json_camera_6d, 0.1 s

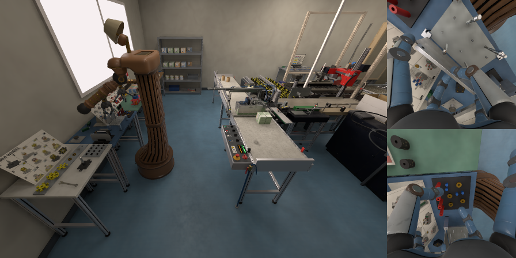R -1045 -434 2171, 0 82 57, 67 43 -61, 60, tips 0 -40 178, 146 0 157, 0 40 179, -146 0 157. L -1093 -197 1869, -1 82 58, 100 -1 3, 2, tips 0 10 178, 116 0 177, 0 -12 178, -119 0 176. Base. Camera 1101, 0 -82 -58
{"right": {"position": [-1.045, -0.434, 2.171], "rotation": [0.746, -0.380, 0.547, 0.666, 0.429, -0.610], "gripper": 0.060, "thumb": [0.000, -0.040, 0.178], "index": [0.146, 0.000, 0.157], "middle": [0.000, 0.040, 0.179], "ring": [-0.146, 0.000, 0.157]}, "left": {"position": [-1.093, -0.197, 1.869], "rotation": [-0.030, -0.576, 0.817, 1.000, -0.012, 0.029], "gripper": 0.002, "thumb": [0.000, 0.010, 0.178], "index": [0.116, 0.000, 0.177], "middle": [0.000, -0.012, 0.178], "ring": [-0.119, 0.000, 0.176]}, "base": [0.000, 0.000, 0.000]}

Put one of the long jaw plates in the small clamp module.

{"right": {"position": [-1.045, -0.434, 2.171], "rotation": [0.746, -0.380, 0.547, 0.666, 0.429, -0.610], "gripper": 0.060, "thumb": [0.000, -0.040, 0.178], "index": [0.146, 0.000, 0.157], "middle": [0.000, 0.040, 0.178], "ring": [-0.146, 0.000, 0.157]}, "left": {"position": [-1.092, -0.195, 1.871], "rotation": [-0.030, -0.576, 0.817, 1.000, -0.011, 0.029], "gripper": 0.000, "thumb": [0.000, -0.015, 0.160], "index": [0.116, 0.000, 0.177], "middle": [0.000, 0.026, 0.147], "ring": [-0.118, 0.000, 0.177]}, "base": [0.000, 0.000, 0.000]}
